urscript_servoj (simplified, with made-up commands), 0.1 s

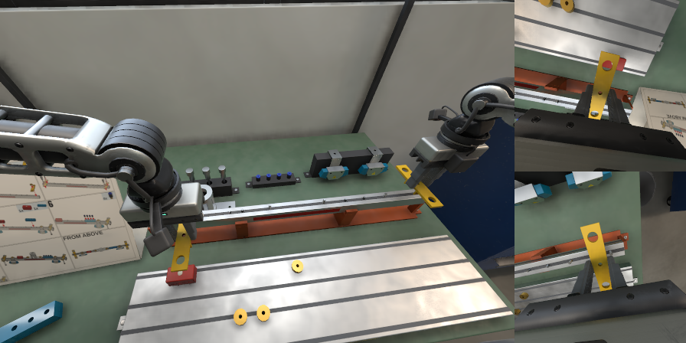R joints 111 81 -120 101 -89 81 20, 387 -438 142, 0 0 -100, 0 -100 0, 27. L joints 101 38 -109 128 -90 75 88, 320 112 141, -1 -1 -100, 0 100 -1, 27. Torso joints 450. Base. Head -7 46. Camera 120 -10 504, 69 -8 -72, -12 -99 0
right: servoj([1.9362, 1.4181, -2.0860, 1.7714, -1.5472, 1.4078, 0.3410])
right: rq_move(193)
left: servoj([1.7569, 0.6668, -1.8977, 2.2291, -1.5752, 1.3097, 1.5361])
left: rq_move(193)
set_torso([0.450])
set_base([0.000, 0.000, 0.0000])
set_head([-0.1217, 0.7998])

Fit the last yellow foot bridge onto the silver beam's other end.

right: rq_move(255)
left: servoj([1.7536, 0.7356, -1.8994, 2.1017, -1.5527, 1.3241, 1.3389])
left: rq_move(216)
set_base([0.000, 0.000, -0.0001])
